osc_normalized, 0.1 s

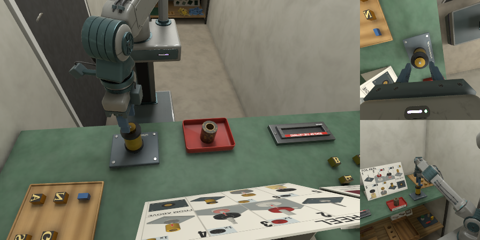R 700 0 152, 0 0 -100, -98 19 0, 48. Camera 1046 75 562, -63 12 -77, 13 99 4

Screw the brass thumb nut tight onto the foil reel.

[-0.029, -0.002, 0.087, -0.001, -0.002, 0.099, 0.12]
